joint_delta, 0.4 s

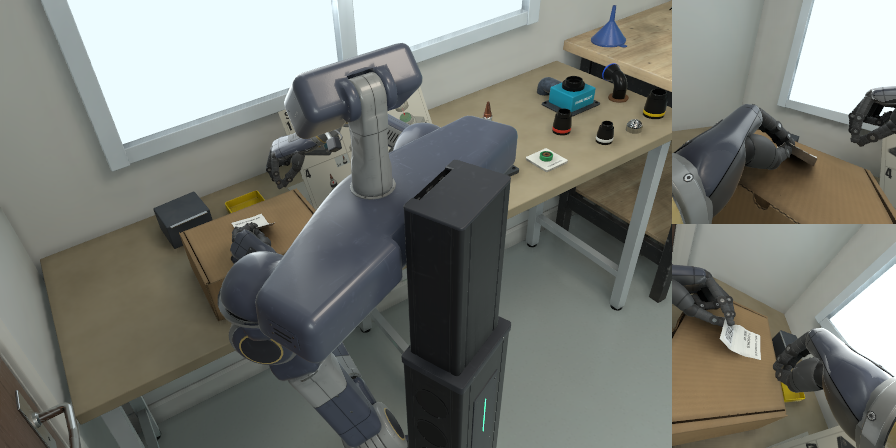R joints 71 66 -62 115 85 -70 -8, 462 -193 1030, 23 21 -95, 70 65 31, 0, tips 15 43 124, 24 51 125, 6 52 125, -10 41 61, -21 40 55. L joints 31 -26 -66 120 -64 -17 87, 427 -54 992, 67 -66 -34, -71 -45 -54, 0, tips 14 -44 123, 23 -50 125, 6 -54 125, -10 -43 55, -22 -42 51. Torso joints 531. Base. Camera -434 565 1807, 55 -56 -62, -77 -63 -11

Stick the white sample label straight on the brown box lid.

R488499493500486507510500t501503499i499497499m500498499r500500500l500499500 L498506498502511489494500t503490497i499506497m500505497r500500500l500500500
